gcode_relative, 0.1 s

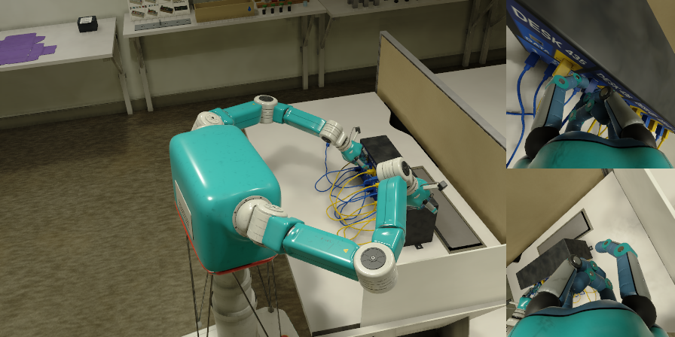R 532 -334 1023, 64 0 -77, -77 0 -64, 0, tips 0 18 95, 18 0 123, 0 -16 67, -18 0 123. L 626 143 840, 63 -19 -76, 72 -23 65, 0, tips 0 -18 95, 13 0 120, 0 16 67, -14 0 121. Base. Camera -305 -1257 2014, 26 77 -58, 93 -36 -7

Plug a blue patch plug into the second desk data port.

T2 M100 (index) 1.2 0.0 -0.5
T2 M100 (ring) -1.1 0.0 -0.3
